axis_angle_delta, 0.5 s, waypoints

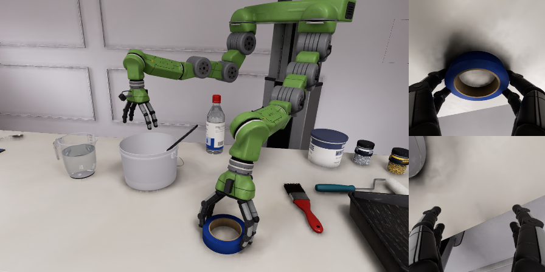R 655 -217 115, 0 1 -100, 32 -95 -1, 126, tips 18 -74 147, 18 74 147, -18 74 147, -18 -74 147. L 734 413 21, 33 10 -94, -28 96 0, 101, tips 18 58 147, 18 -58 147, -18 -57 147, -18 57 147. Camera 1098 768 467, -59 -72 -36, -78 62 2

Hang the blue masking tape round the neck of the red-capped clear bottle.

right position: 0.1 0.0 1.5
left position: 0.0 0.0 1.3; rotation: 0.91 0.36 0.19 0.1; gripper: 8.4; thumb: 0.0 -1.6 0.1; index: 0.0 2.8 0.1; middle: 0.0 2.8 0.0; ring: 0.0 -2.9 0.0
